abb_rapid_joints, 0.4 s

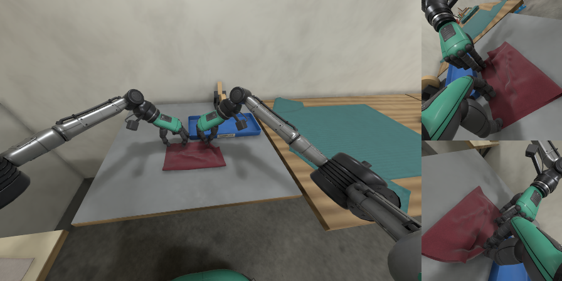R joints 68 27 -48 79 80 -77 -56, 588 -56 34, 14 1 -99, 0 100 1, 0, tips 14 38 125, 23 48 125, 6 49 126, -11 43 56, -22 42 51. L joints 86 29 -78 64 111 -68 -65, 602 71 15, 0 -4 -100, 1 100 -4, 44, tips 14 -18 124, 24 -77 125, 6 -76 125, -10 -40 66, -22 -39 60. Torso joints 183. Base. Camera 176 -11 431, 71 -11 -69, -12 -99 3
T_ROB_R: MoveAbsJ [67.6,26.7,-48.3,79.1,80.5,-77.0,-56.1], vmax, fine, tool0;
T_ROB_R: g_MoveTo 0.0;
T_ROB_R: Set_thumb [13.6,38.1,125.4];
T_ROB_R: Set_index [23.2,48.4,125.1];
T_ROB_R: Set_middle [5.7,48.9,126.4];
T_ROB_R: Set_ring [-10.5,43.1,55.8];
T_ROB_R: Set_little [-21.9,42.0,51.0];
T_ROB_L: MoveAbsJ [85.8,29.1,-77.8,63.6,110.6,-68.1,-64.8], vmax, fine, tool0;
T_ROB_L: g_MoveTo 43.9;
T_ROB_L: Set_thumb [14.5,-17.6,124.0];
T_ROB_L: Set_index [24.0,-76.6,125.2];
T_ROB_L: Set_middle [6.4,-76.3,125.4];
T_ROB_L: Set_ring [-10.0,-40.4,65.8];
T_ROB_L: Set_little [-21.5,-39.3,59.9];
Set_torso [182.7];
Set_base [0.0,0.0,0.0];

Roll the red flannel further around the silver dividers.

T_ROB_R: MoveAbsJ [67.6,26.6,-48.2,78.9,80.5,-77.0,-56.2], vmax, fine, tool0;
T_ROB_R: Set_thumb [16.0,57.8,119.0];
T_ROB_R: Set_index [21.0,41.1,122.3];
T_ROB_R: Set_middle [4.8,39.7,121.9];
T_ROB_R: Set_ring [-10.8,43.5,55.5];
T_ROB_R: Set_little [-21.2,41.2,51.2];
T_ROB_L: MoveAbsJ [85.6,29.0,-77.8,63.7,110.5,-67.9,-64.7], vmax, fine, tool0;
T_ROB_L: g_MoveTo 33.4;
T_ROB_L: Set_thumb [14.7,-23.6,124.8];
T_ROB_L: Set_index [24.0,-71.6,125.2];
T_ROB_L: Set_middle [6.4,-71.3,125.4];
T_ROB_L: Set_ring [-10.0,-40.4,65.7];
T_ROB_L: Set_little [-21.3,-39.3,60.0];
Set_base [-0.1,0.0,0.0];
